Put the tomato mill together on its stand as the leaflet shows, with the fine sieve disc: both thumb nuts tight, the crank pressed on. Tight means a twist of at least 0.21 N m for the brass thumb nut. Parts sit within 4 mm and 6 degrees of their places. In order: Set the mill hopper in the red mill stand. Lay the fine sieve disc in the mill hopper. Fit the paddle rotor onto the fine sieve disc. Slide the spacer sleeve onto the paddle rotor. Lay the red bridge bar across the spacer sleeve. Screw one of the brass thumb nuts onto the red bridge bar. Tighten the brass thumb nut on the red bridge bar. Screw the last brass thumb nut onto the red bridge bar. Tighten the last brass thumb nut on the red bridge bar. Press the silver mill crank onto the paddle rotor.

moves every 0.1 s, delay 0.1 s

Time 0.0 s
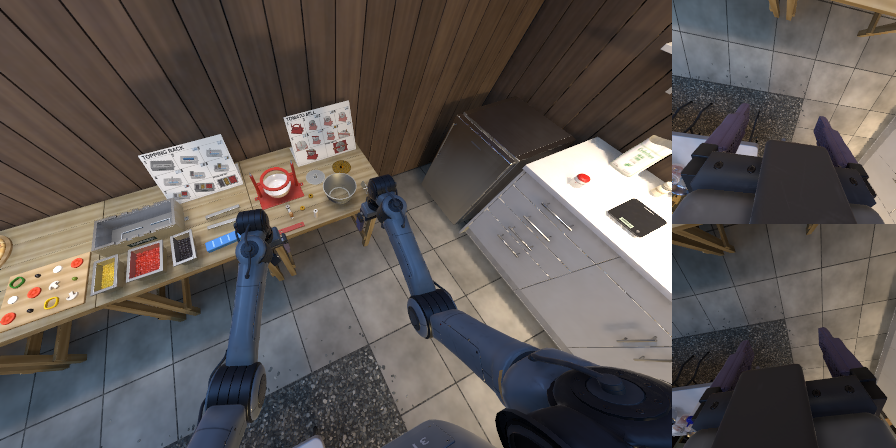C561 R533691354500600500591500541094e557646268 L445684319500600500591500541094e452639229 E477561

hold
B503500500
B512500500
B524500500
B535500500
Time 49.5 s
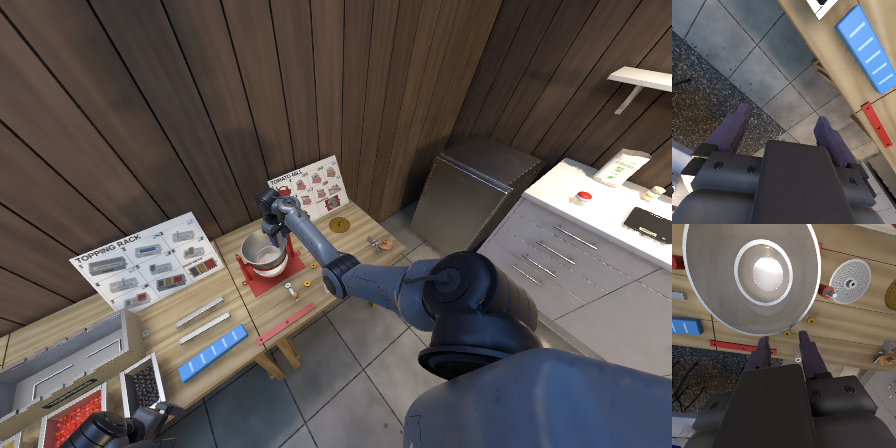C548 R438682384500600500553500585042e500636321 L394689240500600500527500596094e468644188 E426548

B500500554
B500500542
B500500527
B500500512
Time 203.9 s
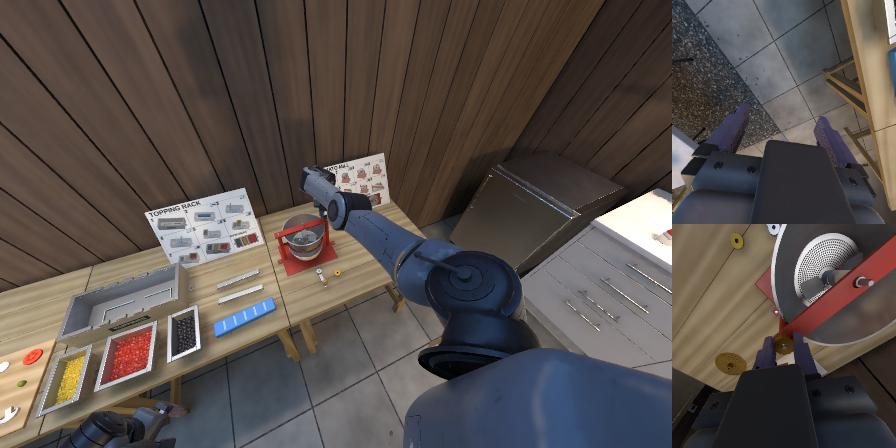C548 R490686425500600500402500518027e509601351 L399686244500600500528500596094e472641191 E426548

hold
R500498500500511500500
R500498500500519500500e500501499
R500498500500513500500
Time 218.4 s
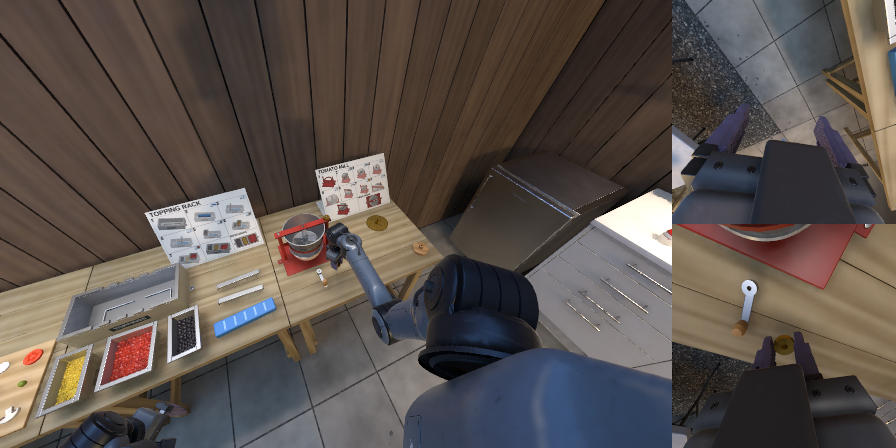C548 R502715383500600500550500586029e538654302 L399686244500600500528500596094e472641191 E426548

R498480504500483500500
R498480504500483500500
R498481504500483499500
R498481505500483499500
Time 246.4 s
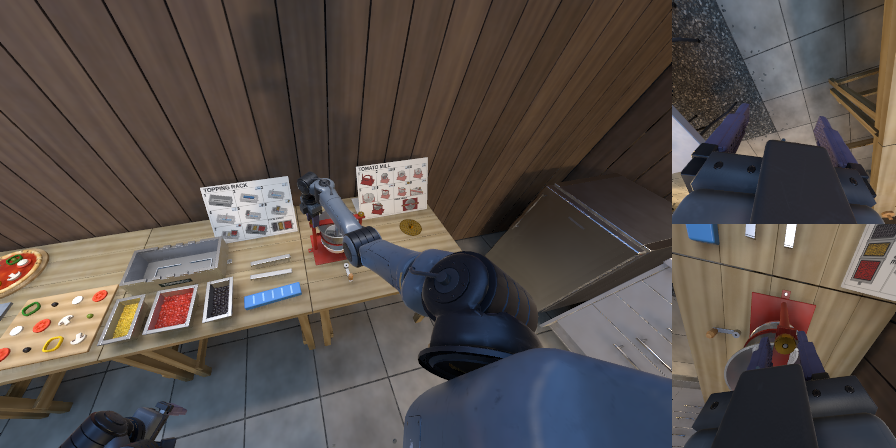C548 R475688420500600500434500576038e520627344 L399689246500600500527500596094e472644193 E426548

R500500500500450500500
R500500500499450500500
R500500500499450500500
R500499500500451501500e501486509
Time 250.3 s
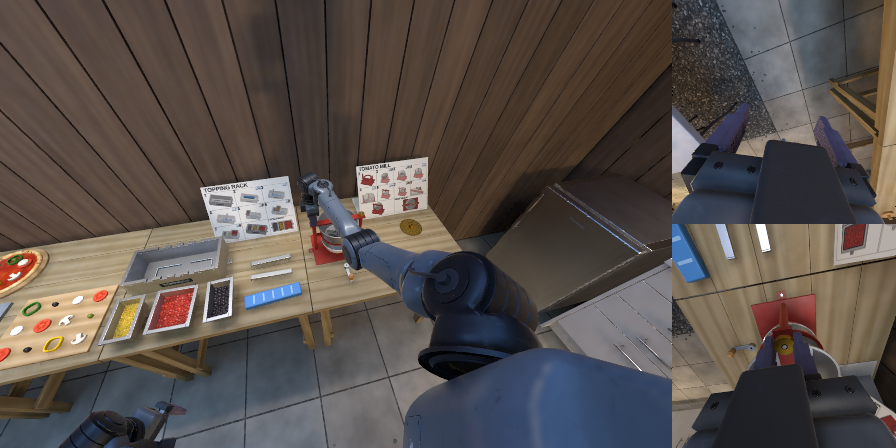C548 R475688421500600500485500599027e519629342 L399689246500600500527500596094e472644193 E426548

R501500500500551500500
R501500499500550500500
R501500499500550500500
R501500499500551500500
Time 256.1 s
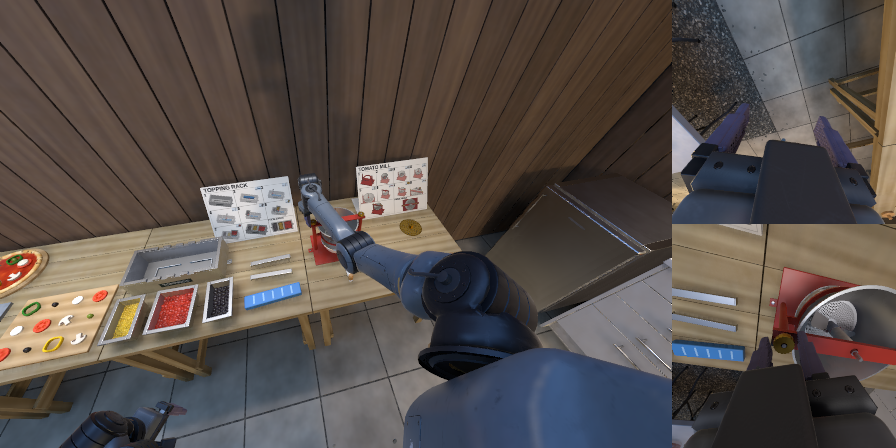C548 R475688421500600500575500566038e516630340 L399689246500600500527500596094e472644194 E426548

R500499501500450500500
R500500500500450500500
R500500500500450501500
R500500500500450501500
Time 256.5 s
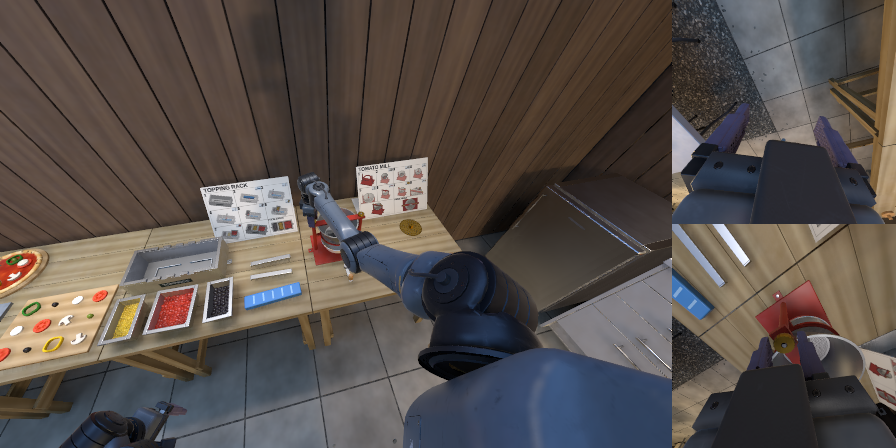C548 R475688421500600500507500600038e518630341 L399689246500600500527500596094e472644194 E426548

R500500501500450500500
R500500500500450500500
R499500500500450500500
R500500500500450500500
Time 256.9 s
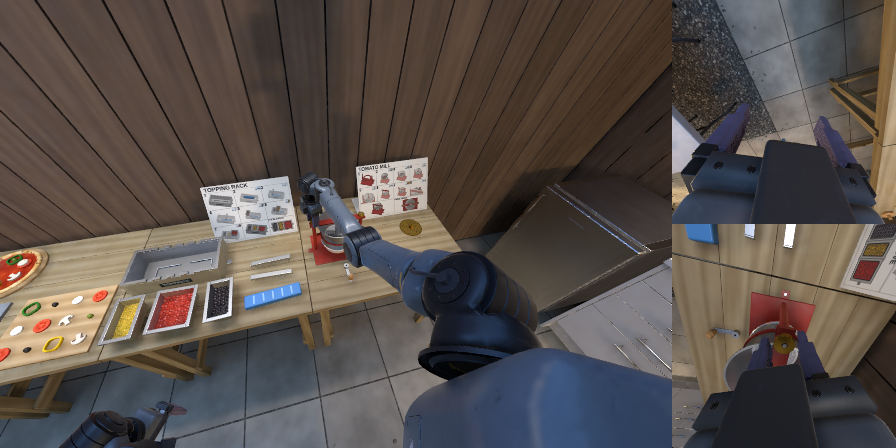C548 R475688421500600500427500569038e520626345 L399689246500600500527500596094e472644193 E426548

R500500500499450500500
R500499500499450500500
R500499500500450500500e502486511
R500500500500451501500
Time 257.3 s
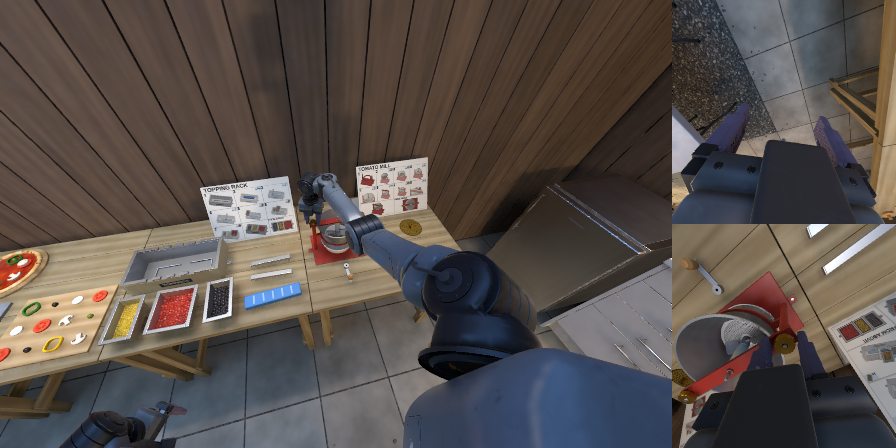C548 R475688421500600500400500507038e521620350 L399689246500600500527500596094e472644193 E426548

R500501500499460501500
R500500501500472500500
R500500500500486500500
R500500499500496500500
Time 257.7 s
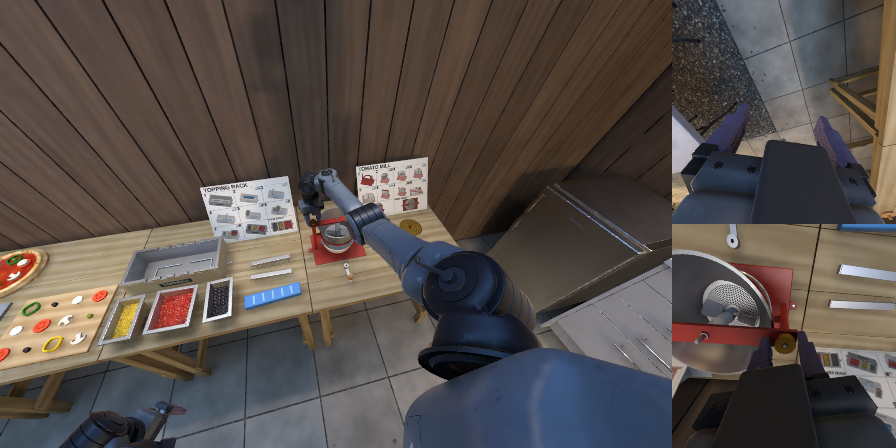C548 R475688421500600500414500448038e521615354 L399689246500600500527500596094e472644193 E426548

hold
hold
R500501500500500500495
hold
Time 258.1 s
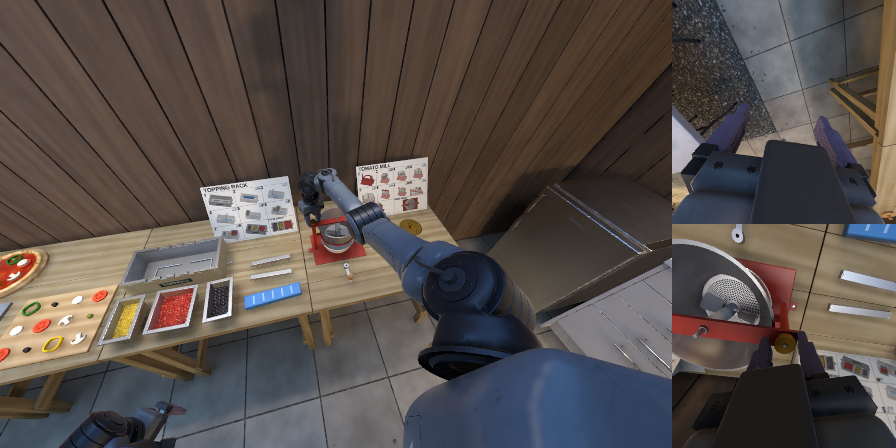C548 R475688421500600500416500445038e521615354 L399689246500600500527500596094e472644193 E426548

hold
hold
R500500500500500500495
hold
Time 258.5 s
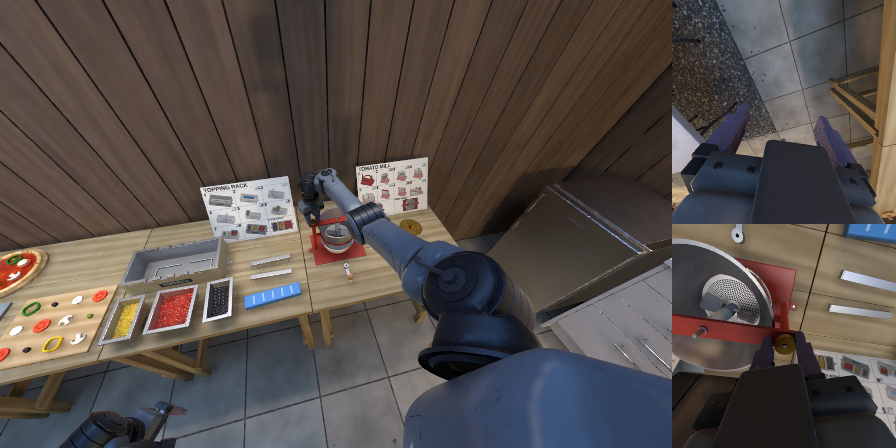C548 R475688421500600500416500445028e521615354 L399689246500600500527500596094e472644193 E426548

R500500500500500500495
hold
R500500500500501500495
hold
hold
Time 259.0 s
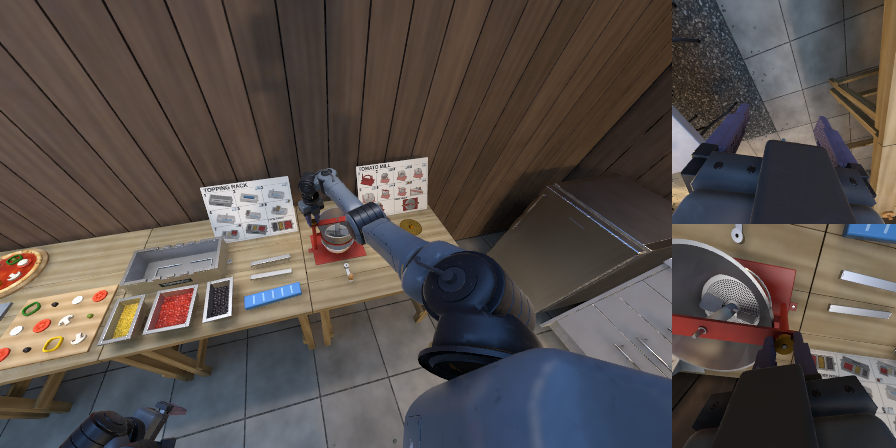C548 R475688421500600500416500445027e521615354 L399689246500600500527500596094e472644193 E426548

hold
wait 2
R500500500500510500500
R500500500500523500500e500508495
R500500500500535500500
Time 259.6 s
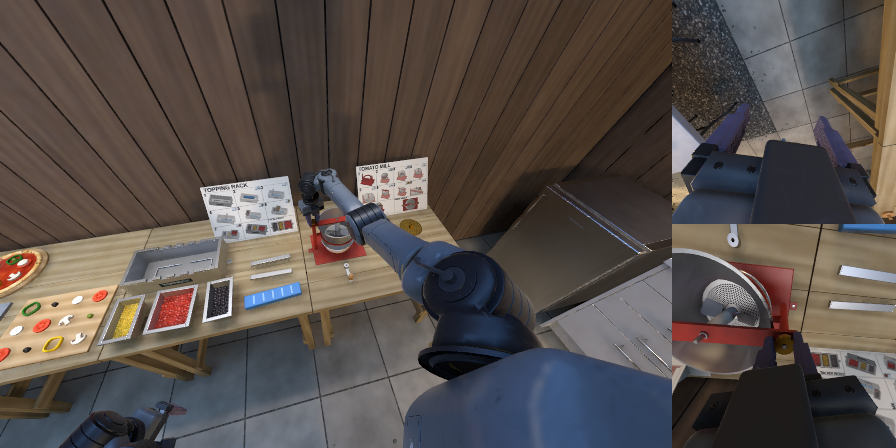C548 R475688421500600500410500456027e521615353 L399689246500600500527500596094e472644193 E426548

R500500500500545500500
R500500500500549500500e498517488
R500500500500549500500
R500500500500549500500
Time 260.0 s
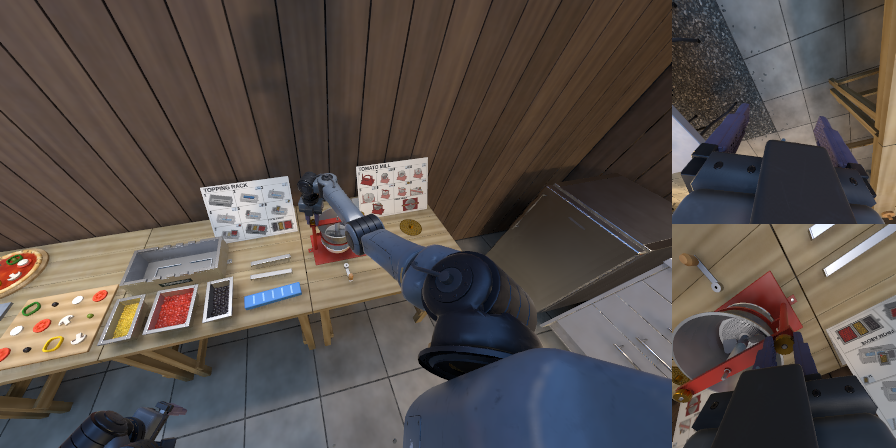C548 R475688421500600500403500522027e521622349 L399689246500600500527500596094e472644194 E426548

R500500500500550500500
R500500500500550500500
R500500500500549500500
R501500500500549500500
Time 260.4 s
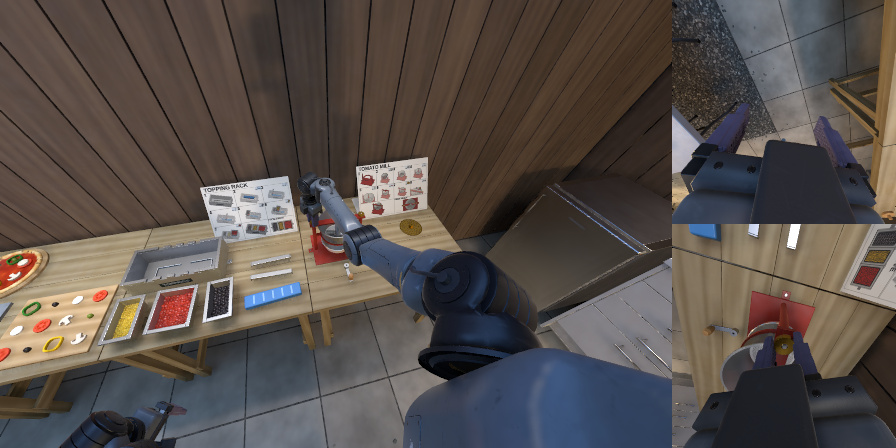C548 R475688421500600500446500584027e520627344 L399689246500600500527500596094e472644194 E426548

R501500500500549500500
R501500500500549500500
R501500500500550500500
R501500500500550500500
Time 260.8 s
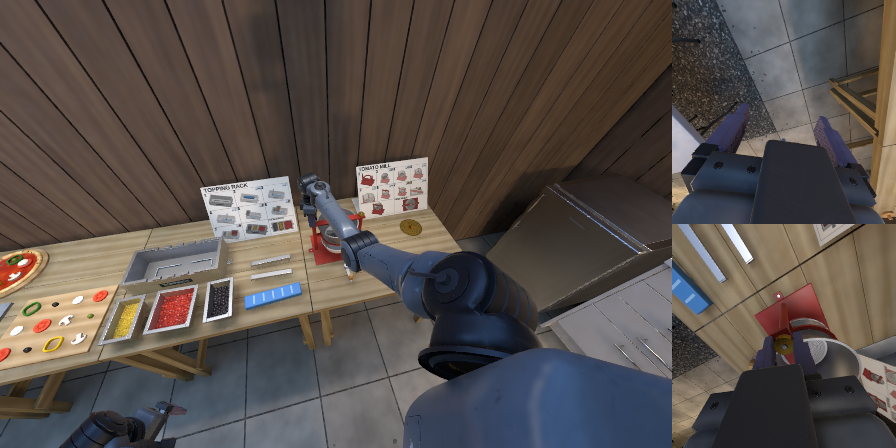C548 R475688421500600500519500598027e518630341 L399689246500600500527500596094e472644193 E426548

R501499499500549500500
R501499499500549500500
R501499499500549500500
R501499499500549500500
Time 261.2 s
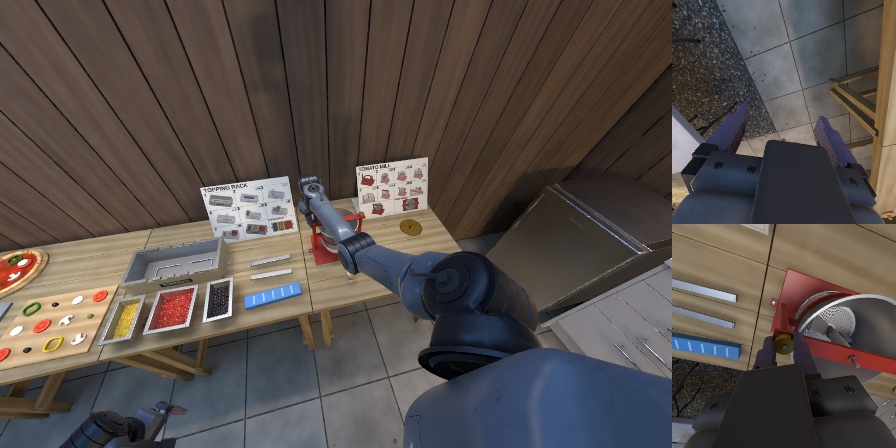C548 R475689421500600500587500549027e516630340 L399689246500600500527500596094e472644193 E426548

R501499499499550500500
R500499499499550500500e488488504
R500499499499549500500
R500499499499549500500
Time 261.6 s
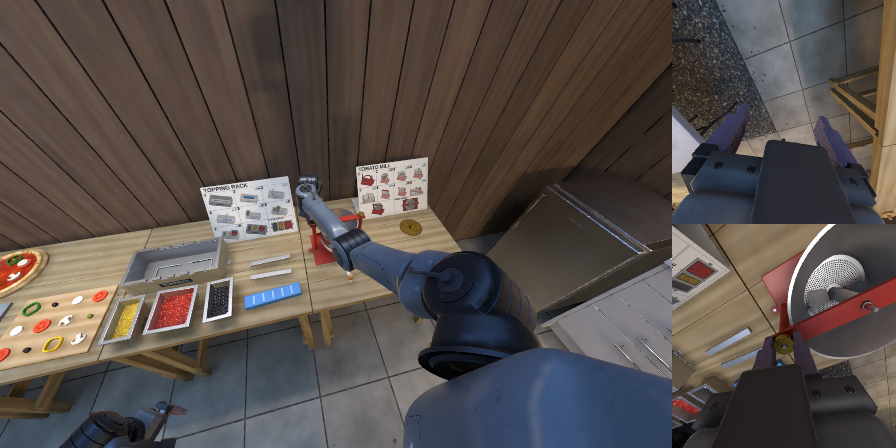C548 R475689421500600500599500484027e512627341 L399689246500600500527500596094e472644193 E426548

R500499499500549500500
R500499499500549500500
R500499499499550500500
R500499500499550501500
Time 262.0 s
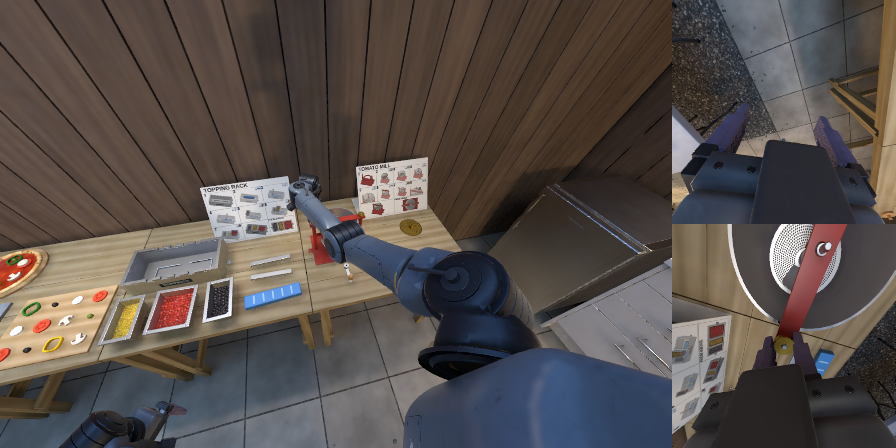C548 R475689421500600500560500420027e507621343 L399689246500600500527500596094e472644193 E426548

R500499500500549500500
R500499500500549500500
R500499500500548500500
R500499500500539500500
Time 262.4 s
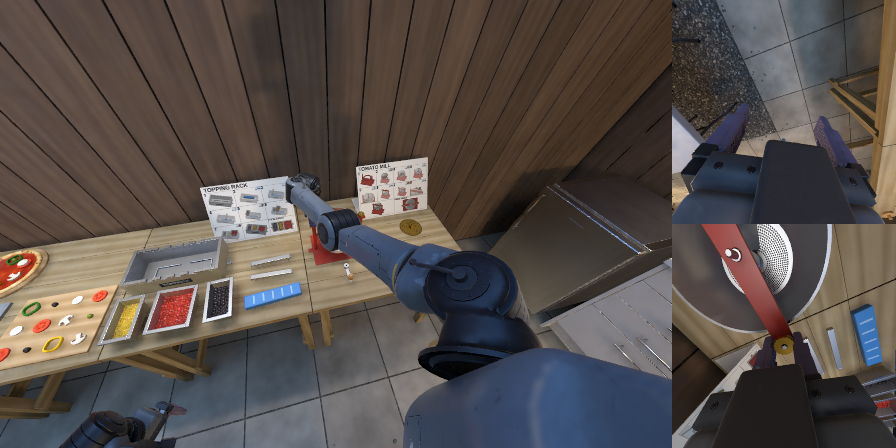C548 R475689421500600500488500401027e503612346 L399689246500600500527500596094e472644193 E426548

R500499500500527500500
R500499500500514500500
hold
R500499500500501500500
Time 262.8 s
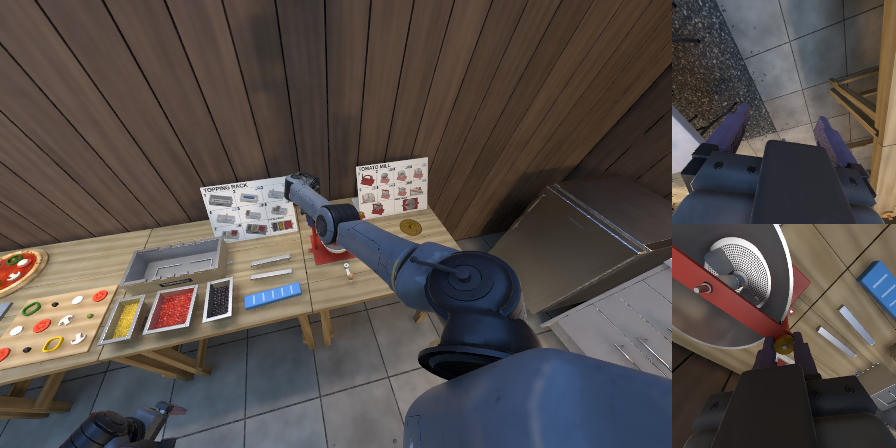C548 R475689421500600500455500411027e502608347 L399689246500600500527500596094e472644193 E426548

hold
hold
R500499500500515500500
R500499500500528500500
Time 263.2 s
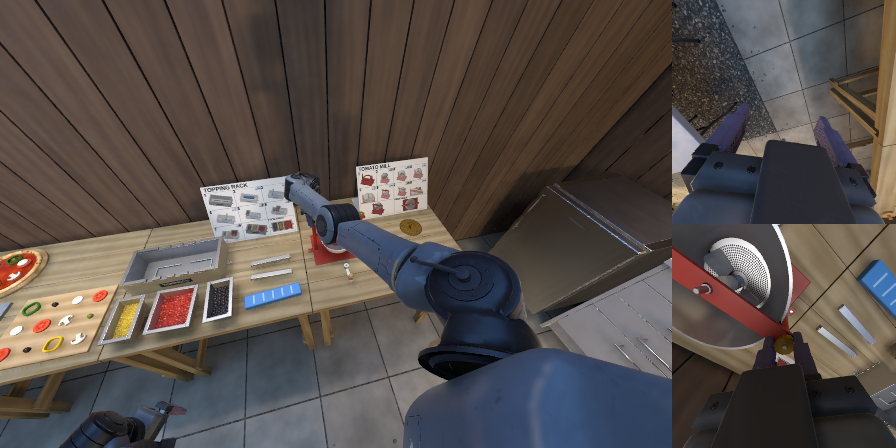C548 R475689421500600500452500412027e502608347 L399689246500600500527500596094e472644193 E426548

R500499500500521500500
hold
hold
hold
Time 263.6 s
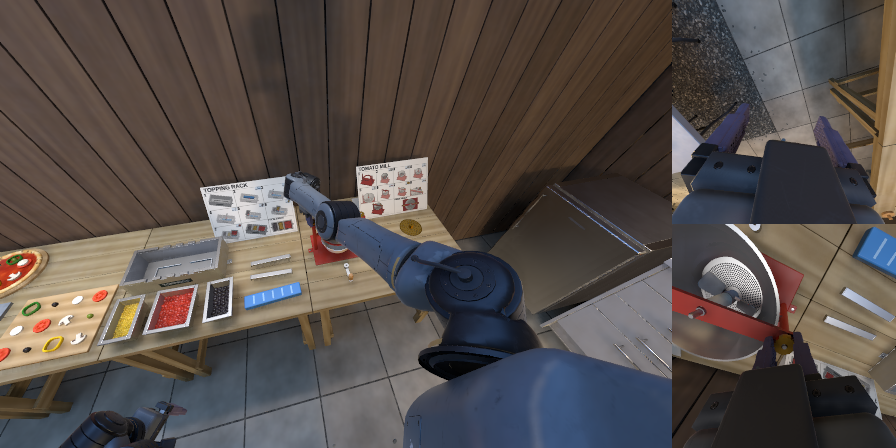C548 R475689421500600500432500426027e502606348 L399689246500600500527500596094e472644194 E426548

hold
hold
R500498500
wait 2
R500498500500508500500
R500498500500515500500
R499498500500511500500
hold
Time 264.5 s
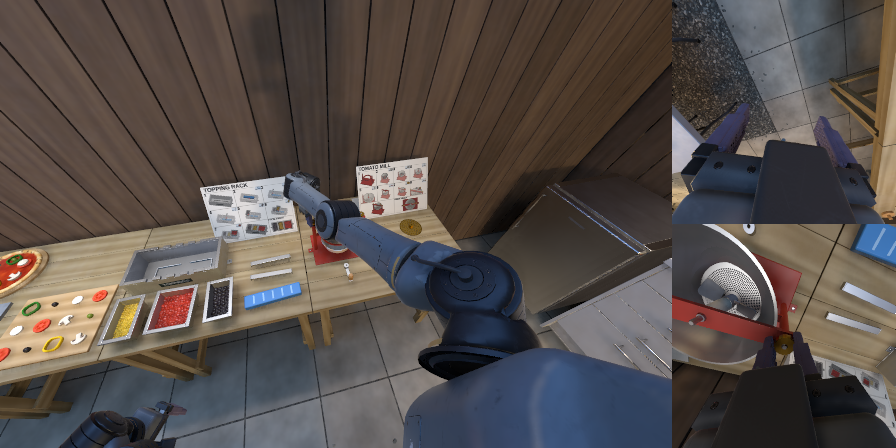C548 R475689421500600500425500434027e502605348 L399689246500600500527500596094e472644194 E426548

hold
hold
hold
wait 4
R500498500499501500515
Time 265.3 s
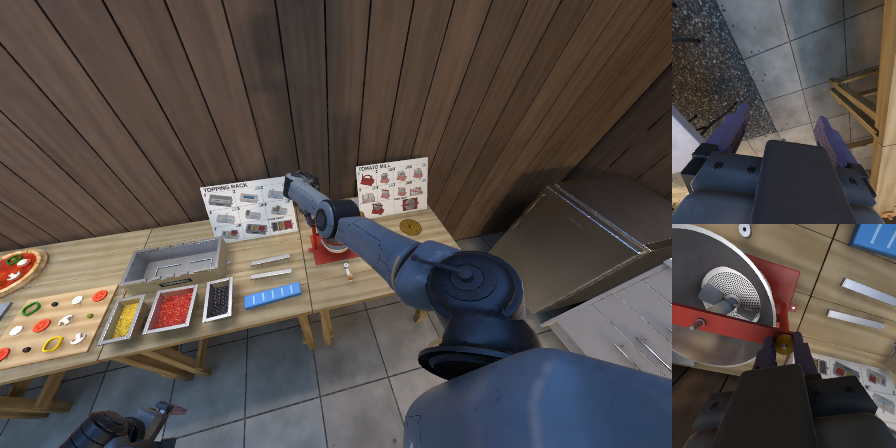C548 R475689421500600500423500436027e502605348 L399689246500600500527500596094e472644194 E426548

hold
hold
hold
hold
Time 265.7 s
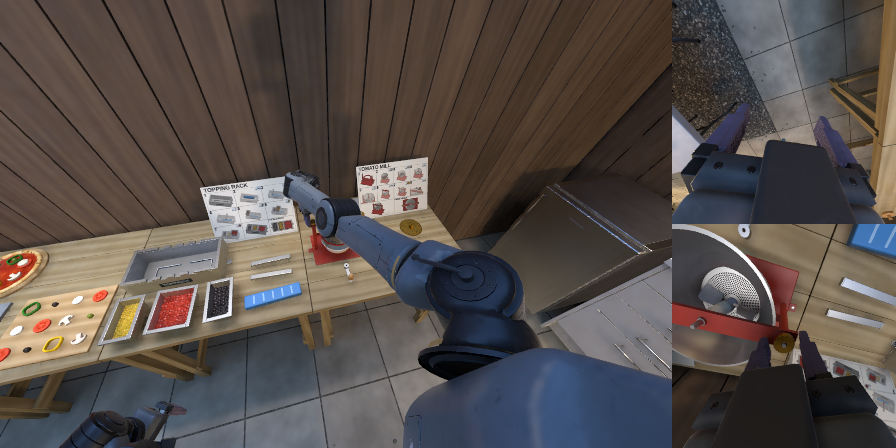C548 R475688421500600500422500437042e502604349 L399689246500600500527500596094e472644193 E426548

hold
hold
R500500500
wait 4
R500501500
hold
hold
hold
R500497500
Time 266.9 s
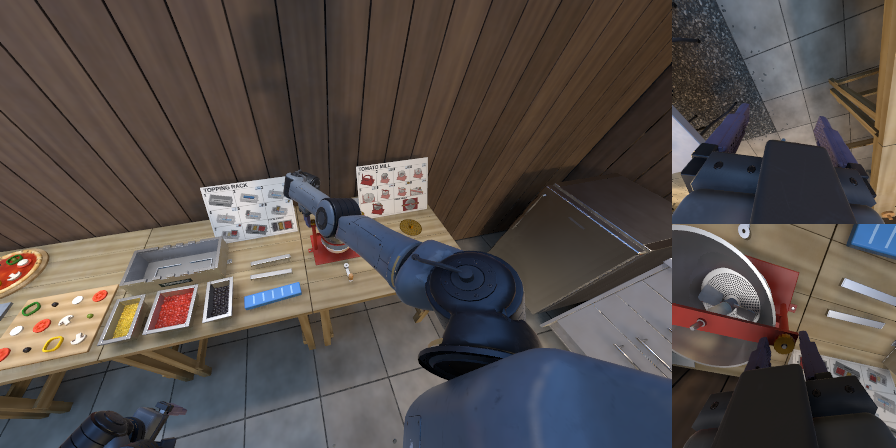C548 R475688421500600500422500437042e502604349 L399689246500600500527500596094e472644193 E426548

R500493500
R500490499
R501488498500499500500
R504485496500494500500
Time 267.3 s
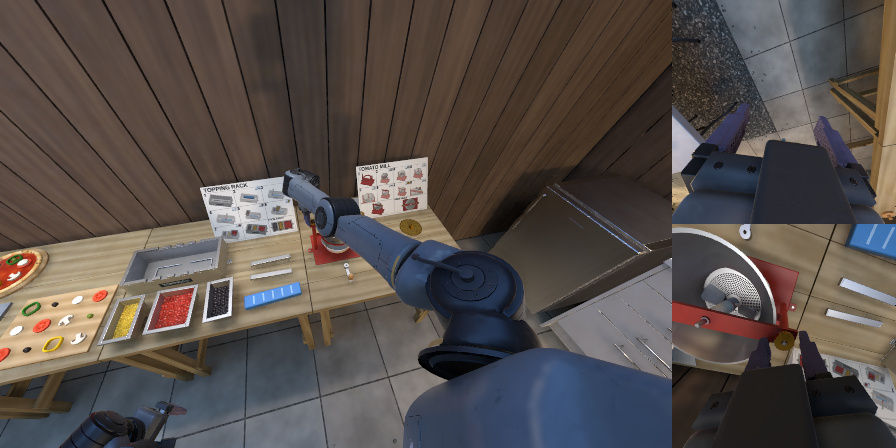C548 R475686420500600500422500437042e502604349 L399689246500600500527500596094e472644193 E426548

R506482493500489500500
R506487492500488500500
R508492495500490500500e504516495
R509493497501491500500e517531495
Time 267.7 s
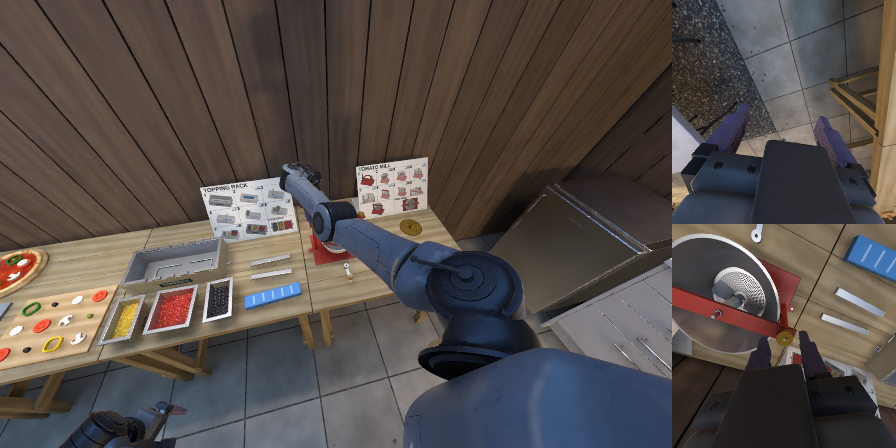C548 R477679418500600500432500427042e500606347 L399689246500600500527500596094e472644193 E426548

R507494492500488500500e531540496
R506497485499484500500
R508499483499482500500e546535498
R510499484499482500500e546536492
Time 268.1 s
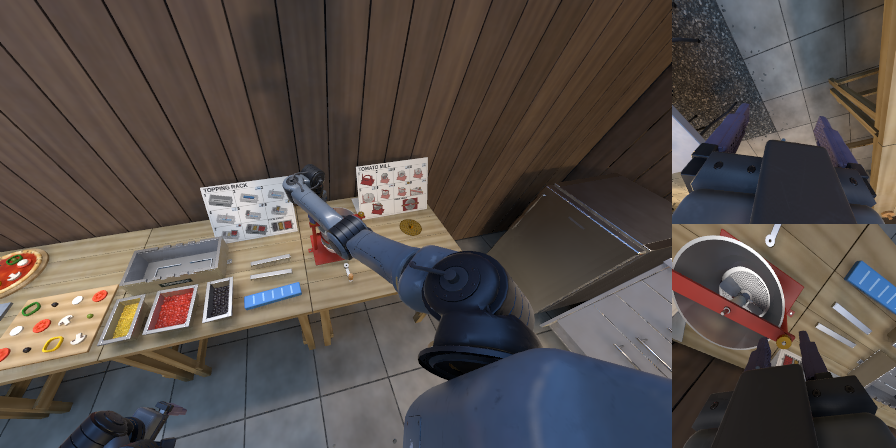C548 R481676415500600501446501416042e512621345 L399689246500600500527500596094e472644194 E426548

R512500484498482499500e538533487
R513500485498482498500e528527484
R513500486499483498500e522523483
R513501488500483498500e518519483
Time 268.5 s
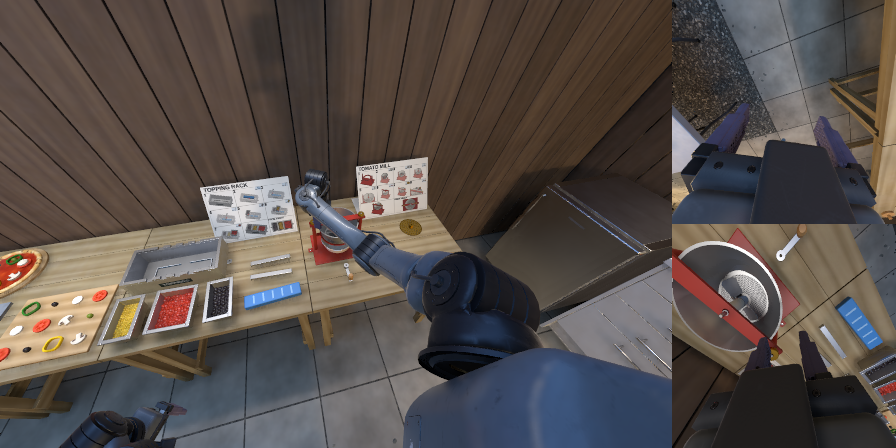C548 R485676408502600499472500404042e529635340 L399689246500600500527500596094e472643194 E426548

R513502487499482497500e515518483
R513502487499483497500e513516483
R513502488500483497500e512514484
R513503489501483497500
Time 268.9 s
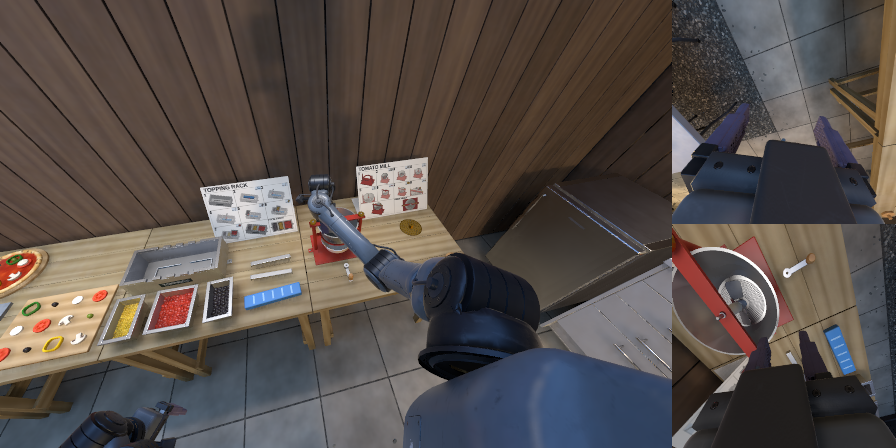C548 R491676402506600500499500400042e536643333 L399689246500600500527500596094e472644194 E426548

R513504488501483497500e512511485
R513504489500483497500
R512505489500482497500
R513505489501482497500
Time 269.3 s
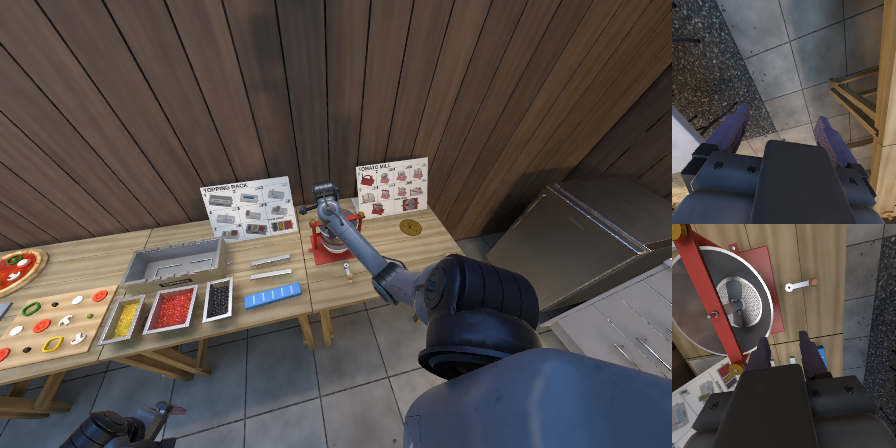C548 R497678397510599503526500403042e542648326 L399689246500600500527500596094e472644193 E426548

R513506489501483497500
R513506490501483497500
R513506491501483498500
R513506491502483498500
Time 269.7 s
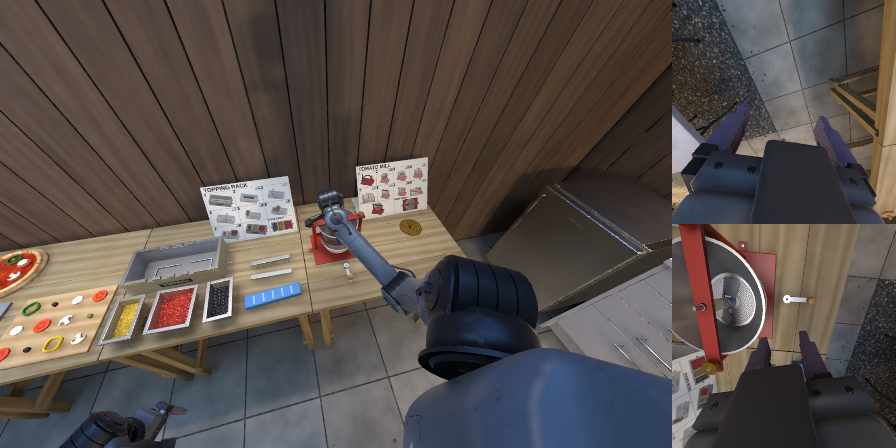C548 R503680392513599508551500414042e549652320 L399689246500600500527500596094e472644194 E426548

R513507490502483497500
R512508491502483497500
R512509492502482498500
R511510493502482498500
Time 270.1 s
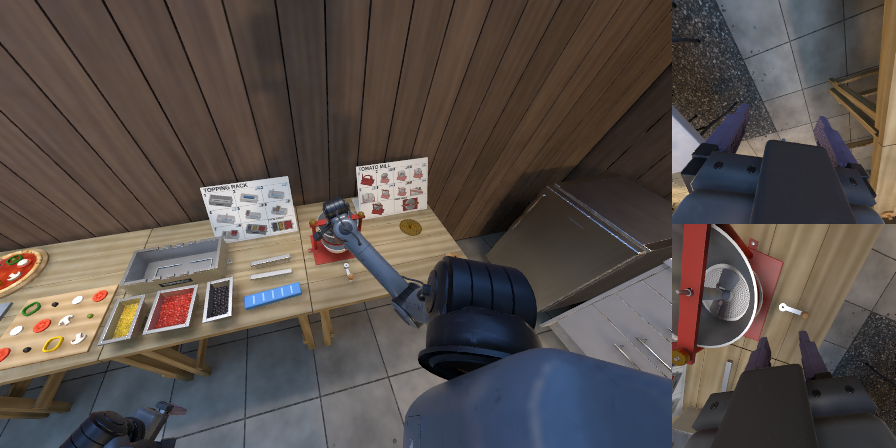C548 R509683388514598515572500431042e555654313 L399689246500600500527500596094e472644194 E426548

R510511494502483498500
R509512495503483499500
R508514496503483499500
R507516497503483499500
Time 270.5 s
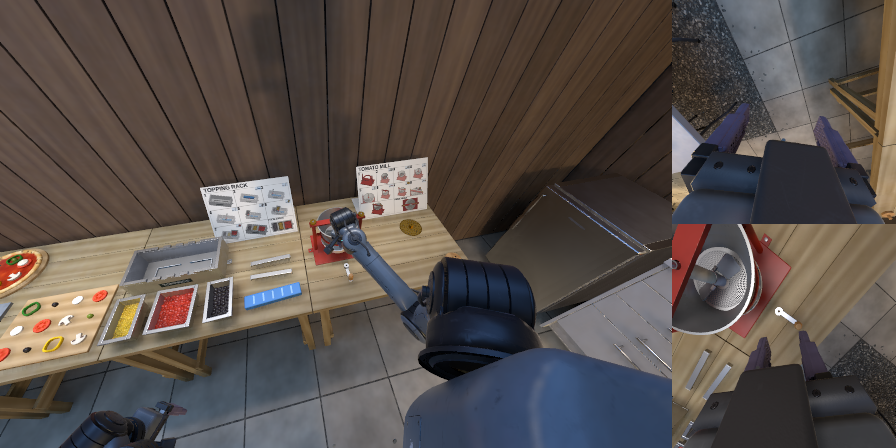C548 R513688385511597522588500453042e560657304 L399689246500600500527500596094e472644194 E426548

R504516499503483499500
R503517501503483499500
R502517502502482499500
R500517503502483500500
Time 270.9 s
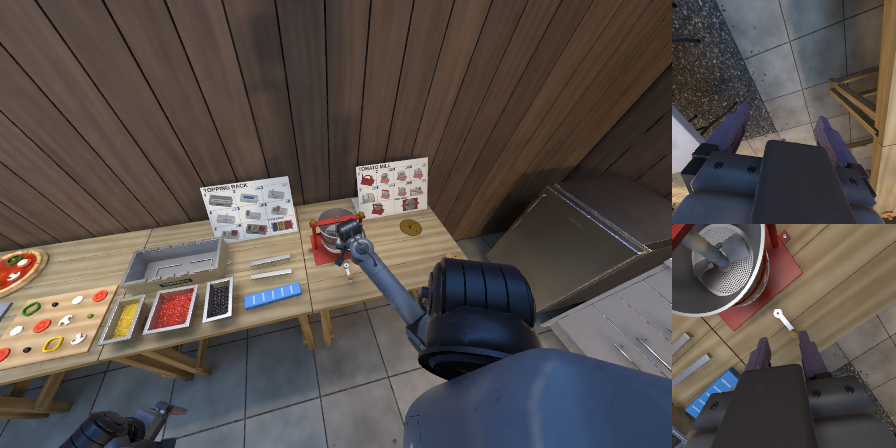C548 R515696385506596529598500478042e561658295 L399689246500600500527500596094e472644193 E426548

R498517504501483500500
R498518504501482500500
R498517504501482500500
R499517503500483500500
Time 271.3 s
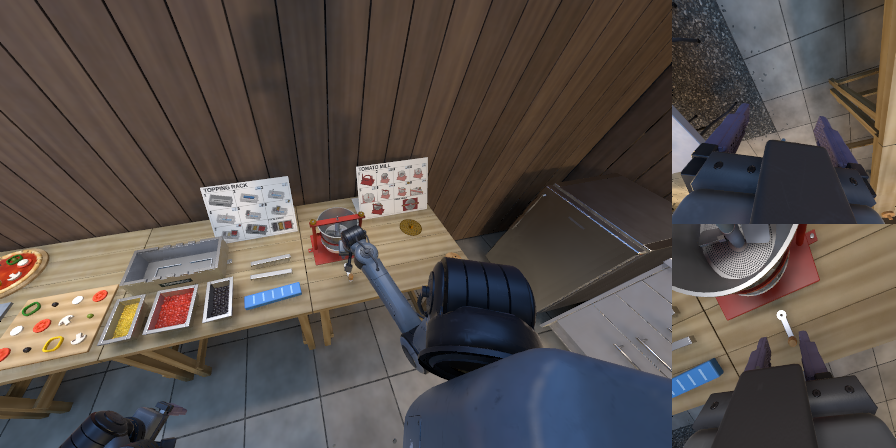C548 R515703387498595531600500506042e556659289 L399689246500600500527500596094e472644193 E426548

R498521505500487500500
R497530508500493500500
R499535510
R498536510
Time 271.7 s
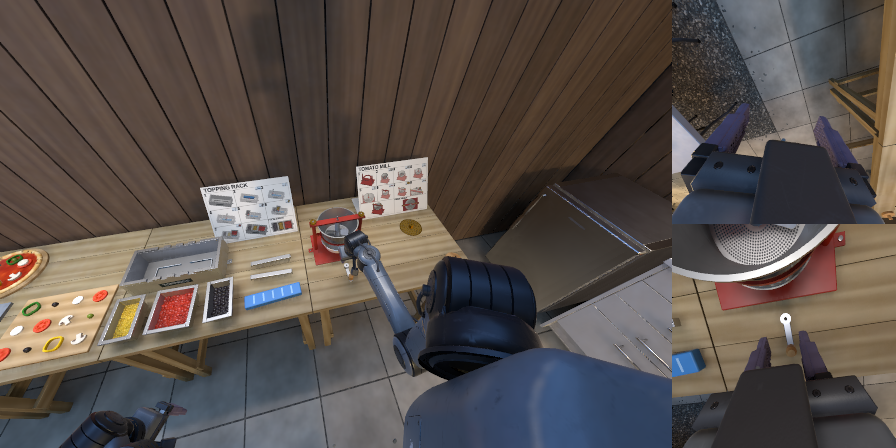C548 R514714389492595530597500525042e552660288 L399689246500600500527500596094e472644193 E426548

R498531509
R498524507
R498515505
R499506502
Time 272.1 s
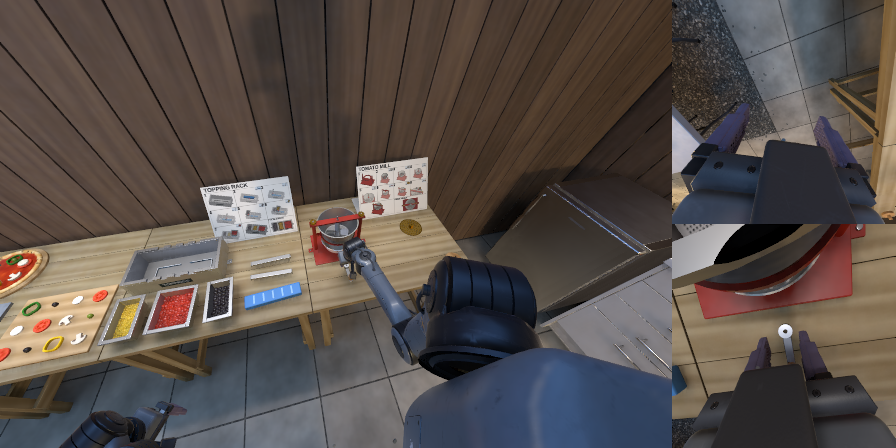C548 R513728393492595530597500526042e551659294 L399689246500600500527500596094e472644193 E426548

hold
hold
hold
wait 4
R500503501500500500495
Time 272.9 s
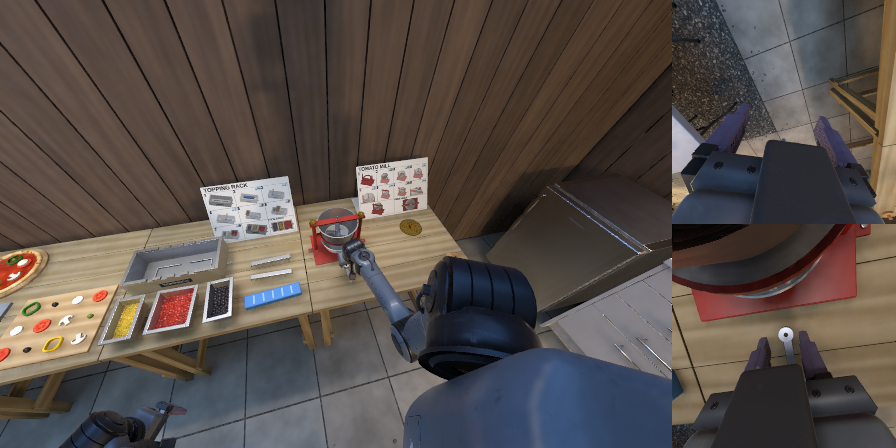C548 R513729393492595530597500525042e551659295 L399689246500600500527500596094e472644193 E426548

R500506502
R500509503
R500511504500500500505
R500512504500500500514
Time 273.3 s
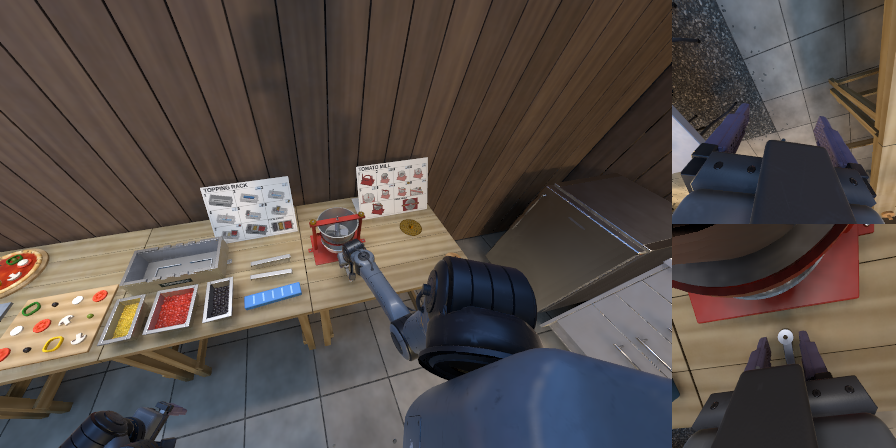C548 R513732394492595530597500525038e551659296 L399689246500600500527500596094e472644193 E426548

R500512504
R500510504
R499507503
R499503501500500500495
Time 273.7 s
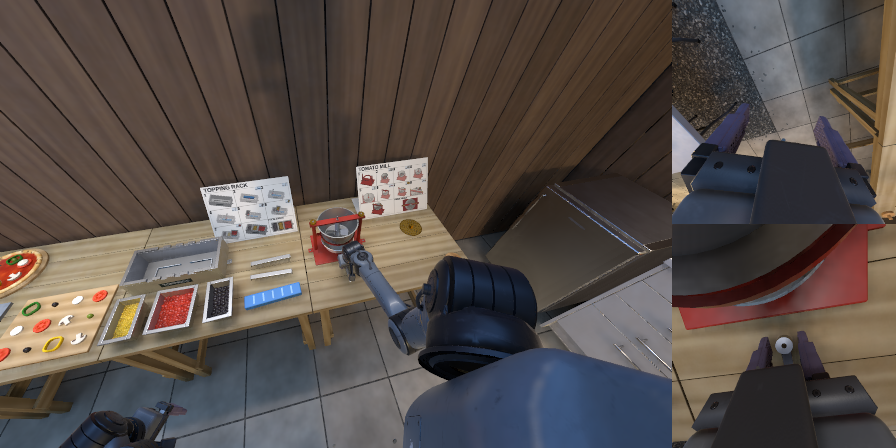C548 R513737396492595530597500525046e550658299 L399689246500600500527500596094e472644194 E426548

R500501500500500500495
hold
hold
hold
hold
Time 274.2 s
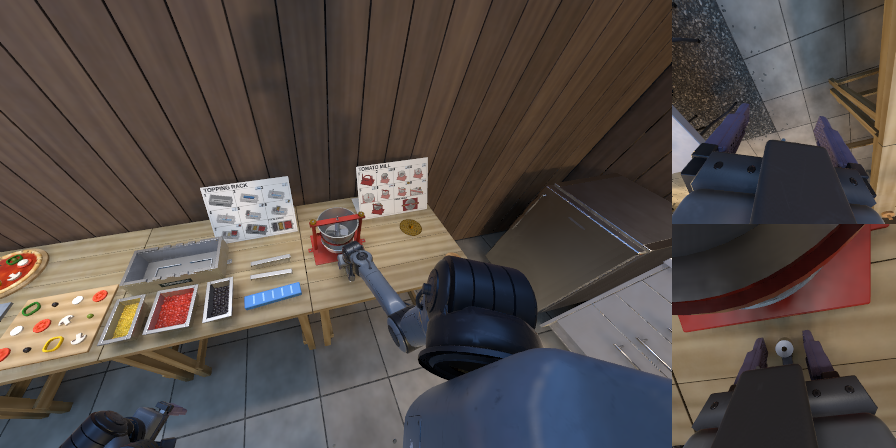C548 R513738396492595530597500525052e550658300 L399689246500600500527500596094e472644193 E426548

hold
R500500499500500500495
hold
R500500500
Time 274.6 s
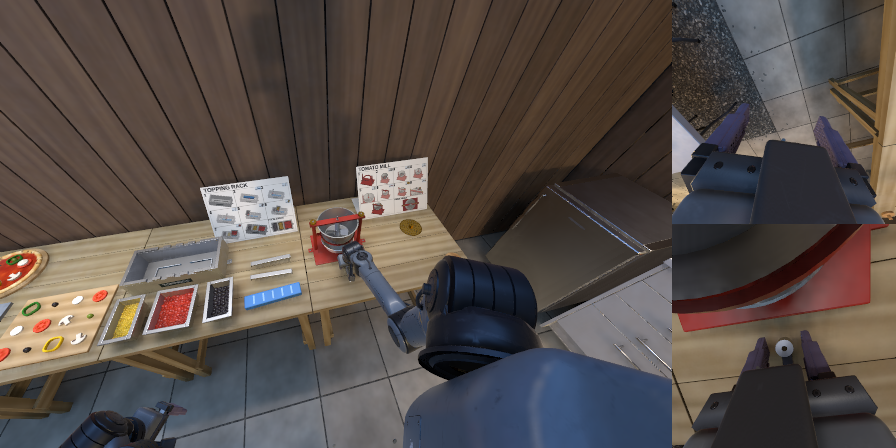C548 R513738396492595530597500525047e550658300 L399689246500600500527500596094e472644193 E426548

R500500501500500500495
R500500500500500500496
R500500500500500500461
hold
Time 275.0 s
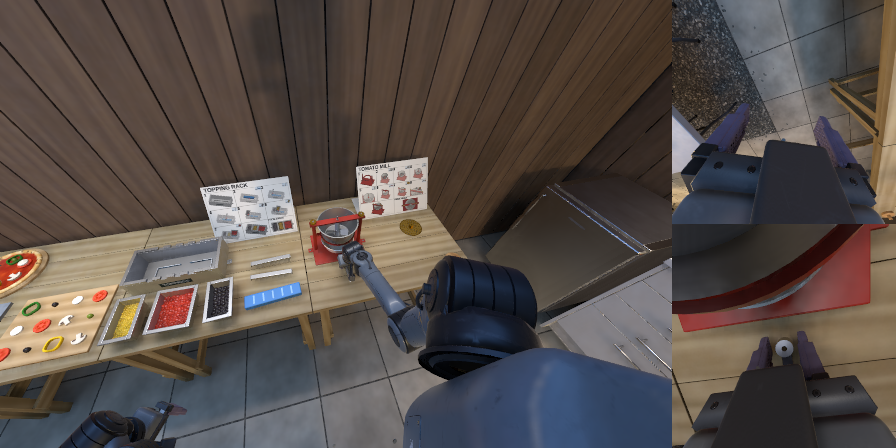C548 R513738396492595530597500525031e550658300 L399689246500600500527500596094e472644193 E426548

hold
hold
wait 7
R500496499
R500491499
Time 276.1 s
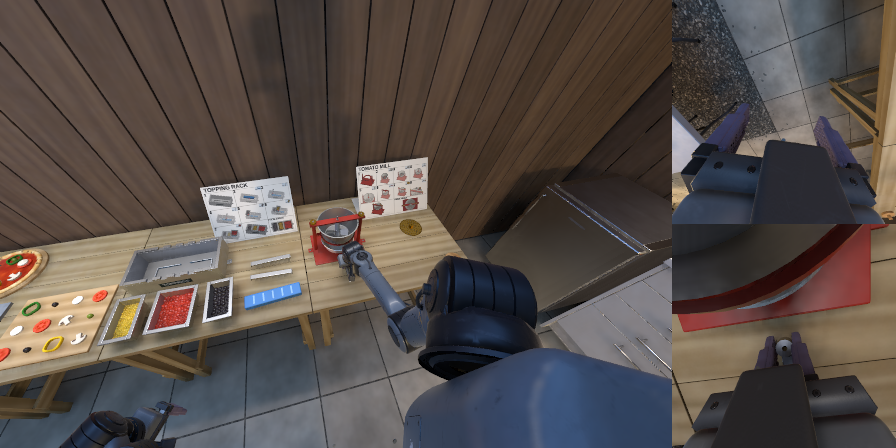C548 R513738396492595530597500525023e550658300 L399689246500600500527500596094e472644194 E426548

R501487498
R501485498
R500490499
hold
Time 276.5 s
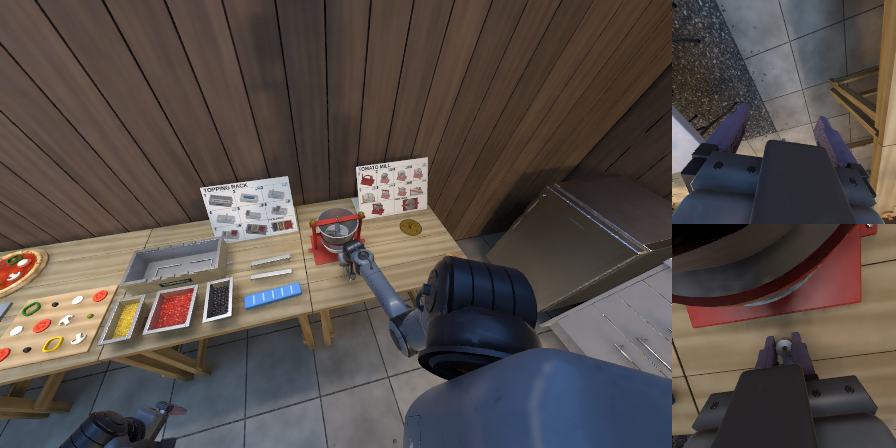C548 R513733395492595530597500525023e550659297 L399689246500600500527500596094e472644193 E426548

hold
R501488498
R501476496
R502471493
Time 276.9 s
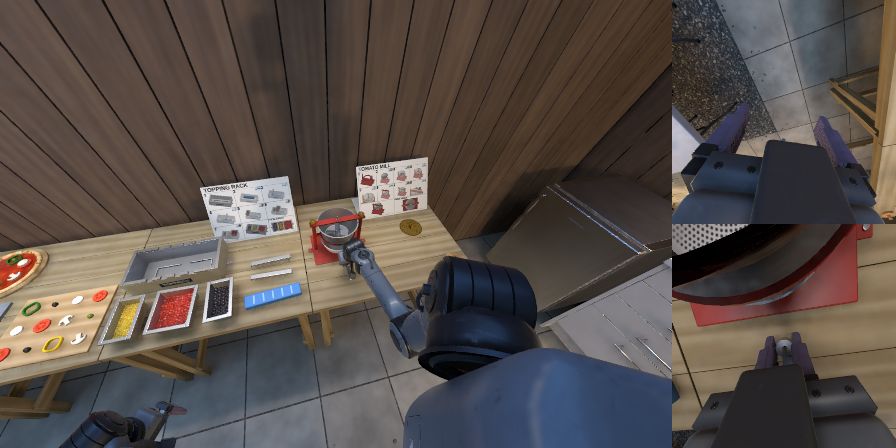C548 R513730395492595530597500525023e551659296 L399689246500600500527500596094e472644193 E426548

R502468492
R502467491
R502466492
R501466493
